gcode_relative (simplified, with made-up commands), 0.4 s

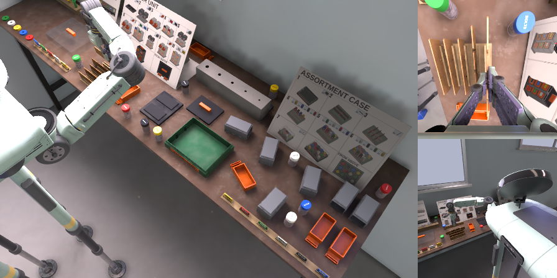R 679 299 90, 0 0 -100, 100 -1 0, 2. Base. Camera 127 -807 1143, 41 37 -83, 67 -74 0

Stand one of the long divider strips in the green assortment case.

G91 G1 X0.1 Y0.1 Z20.5 A0.0 B0.0 C0.0 S0.0
